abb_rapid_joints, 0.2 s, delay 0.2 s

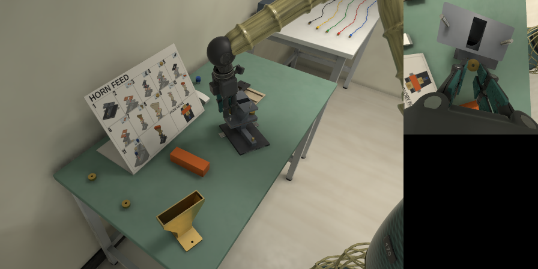R joints 156 42 11 110 -53 -70 172, 628 -426 142, -14 -9 -99, -56 83 0, 23. Torso joints 455. Base. Camera 597 354 781, 11 -70 -70, -99 -17 1
MoveAbsJ [156.2,41.8,11.5,110.4,-52.5,-70.1,171.9], vmax, fine, tool0;
g_MoveTo 23.2;
Set_torso [455.3];
Set_base [0.0,0.0,0.0];

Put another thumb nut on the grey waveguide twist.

MoveAbsJ [155.6,38.4,7.2,110.2,-49.8,-65.3,168.8], vmax, fine, tool0;
g_MoveTo 14.4;
